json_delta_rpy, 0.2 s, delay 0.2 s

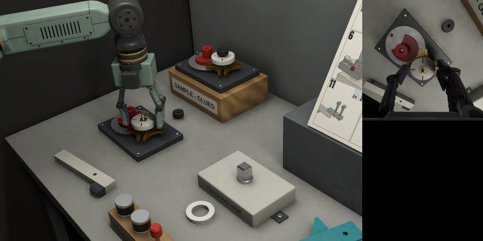R 713 69 62, 0 0 -100, 45 -89 0, 67. Base. Camera 12 -597 664, 66 52 -54, 57 -82 -10

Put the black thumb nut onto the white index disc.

{"arm": {"position": {"x": 0.0, "y": 0.0, "z": 2.0}}}
